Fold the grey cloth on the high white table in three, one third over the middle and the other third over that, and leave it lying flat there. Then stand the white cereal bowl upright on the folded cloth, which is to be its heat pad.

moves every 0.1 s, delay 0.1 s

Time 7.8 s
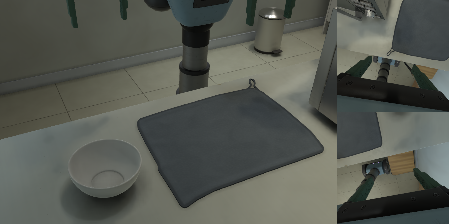C536 R457590465500600500409500459110e408555518 L565598485500600500410500457110e616556537

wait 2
R498501500500501500500
R496503499500502499500
R494505499500503498500e496505503
R492507498500503498500e495506504
R491509498501504498500e494509504
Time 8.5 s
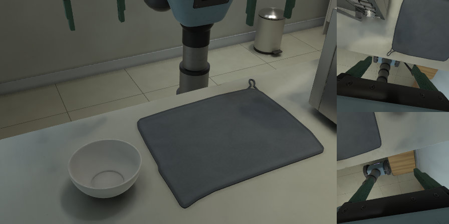C536 R455592465502600500408501462110e407556519 L565598485500600500410500457110e616556537

R490512498501505497500e493512504
R489514497501506496500e492514505
R490517497501506496500e493517503
R492519497501506496500e493519502
R494521496502505496500e494520500
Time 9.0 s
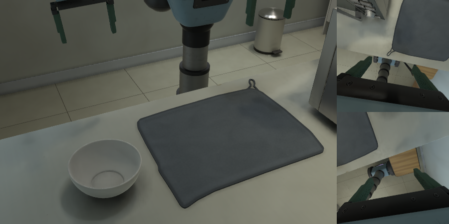C536 R450600463509600501405509471110e403564521 L565598485500600500410500457110e616556537

R497524496503504496500e496522497
R500526495503504495500e497524496
R505526494502503495500e498524495
R509526494502502496500e501522491
R513527494503501497500e503521488
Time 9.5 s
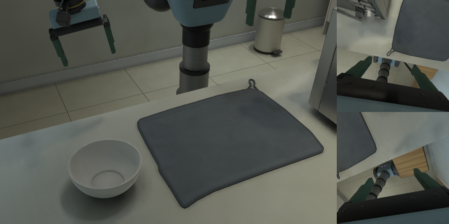C536 R450613461518598505404519479110e401576519 L565597485500600500410500457110e616556537

R517526493502500498500e506520485
R520523493502499499500e508520485
R522521493501498499500e509518482
R523518493501497500500e511510483 Le501499501
R525516492500496501500e512506481
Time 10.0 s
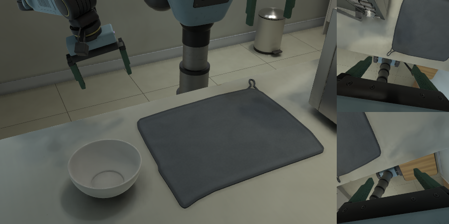C536 R460626457521597509405522478110e405587511 L565598485500600500410500457110e616556537

R527514491499496503500e515503479 Le500499501
R525511492499496504500e514501480
R521508493498496504500e513498482
R518506493497496504500e512496485
R516504493497496504500e513494485
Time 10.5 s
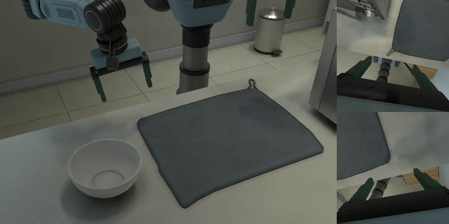C536 R473632452514599508406516471110e412588501 L565598485500600500410500457110e616556538

R514502494497496505500e512492487 Le501499501
R511501494497497505500e511490489 Le500501500
R509500494497498505500e510492491
R507499494497498504500e510491492
R505499495497498504500e506492495
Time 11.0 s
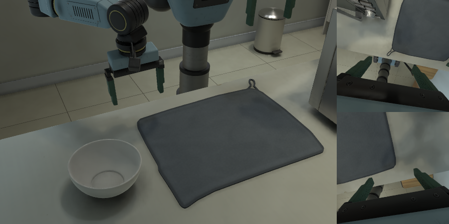C536 R479633449504600503407505464110e419584494 L565598485500600500410500457110e616556538

R503499496498499503500e505495496
R502499497499500502500e504495497
R501499498499500501500
hold
hold
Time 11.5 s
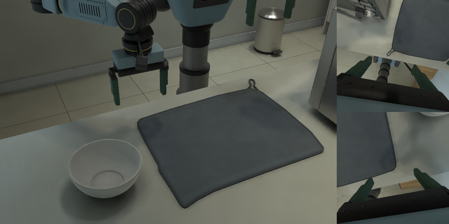C536 R481632447500600500407500463110e421581492 L565598485500600500410500457110e616556538

R499507499500500500460 L502500506
R497514497500499499460 L505500513
R496523496501499497460 L516500517
R495529495501500496460 L526499519
R496528495501500497460 L536499520
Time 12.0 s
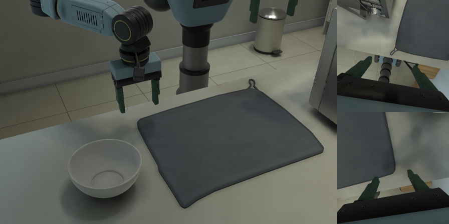C536 R479640445503600501407503462070e421583493 L570598491500600500410500457110e621556540

R497524496501500498470 L542500520
R498519498 L544500520
R499516499500500499500 L545500521
R500513500 L544500521
R500512500 L544500520e526505533
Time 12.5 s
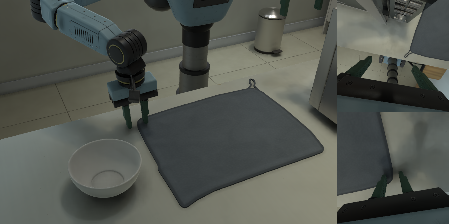C536 R478651444506600502408507462033e420587493 L593598502500600500410500457110e640559555

R500510500 L539500518e521503530
L533500514
L524500509
L516500506
L507500501
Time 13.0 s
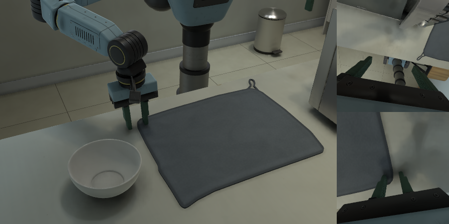C536 R478651444505600501407505462033e421587493 L611598512500600500410500457110e651562570

hold
L500500498
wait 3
L499501497
L499501496
hold
